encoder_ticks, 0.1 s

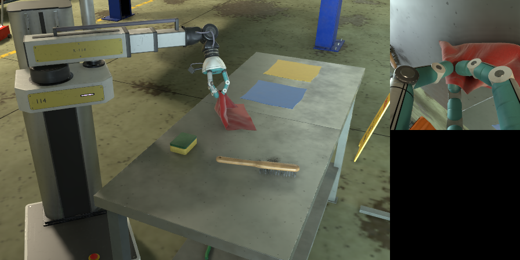R joints -89 86 96 -34 -91 -42, 204 615 101, 56 -3 -83, -53 75 -39, 5, tips 0 -11 145, 9 4 144, -9 5 144. Torso joints 674. Camera 1637 34 792, -83 28 -48, 32 95 0
1040,86,96,1657,1016,1566,5,0,-11,145,9,4,144,-9,5,144,674

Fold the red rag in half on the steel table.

1052,64,73,1707,1111,1578,0,0,-10,144,8,4,144,-6,3,143,674
